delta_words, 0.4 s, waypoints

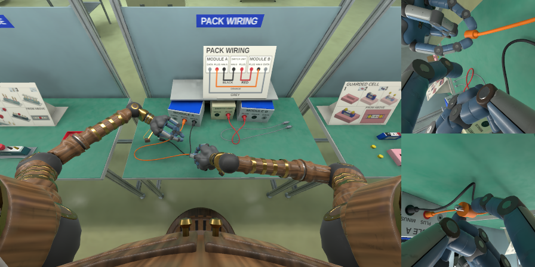R -24 768 370, -49 73 48, -87 -45 -20, 0, tips 0 34 114, 21 -1 180, 0 -8 139, -14 -4 181. L -111 713 451, 83 46 -31, -55 69 -48, 0, tips 0 -35 114, 25 0 179, 0 8 139, -25 0 179. Base. Head 0 56. Camera 877, 0 83 56, 100 0 0

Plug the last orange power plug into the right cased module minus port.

R right 16 up 21 away 24 tipaway 14 ccw 9 tipright 4t500500506i495500498m500493488r507501497 L right 20 down 11 near 5 cw 1t500501506i499500500m500507489r499500500 B500500500
